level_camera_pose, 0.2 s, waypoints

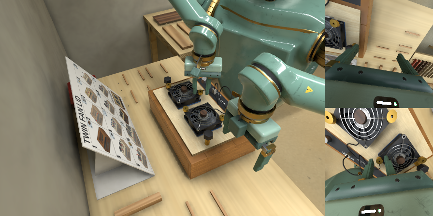R 101 494 564, 0 100 0, -99 0 16, 30. L 166 458 306, 0 100 0, 40 0 -92, 110. Base. Camera 660, -5 71 70, 100 6 0
R525624391500600500401500516030 L542614327500600500540500408110 B500500500

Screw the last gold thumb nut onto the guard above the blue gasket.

R525620391500600500401500516030 L542615327
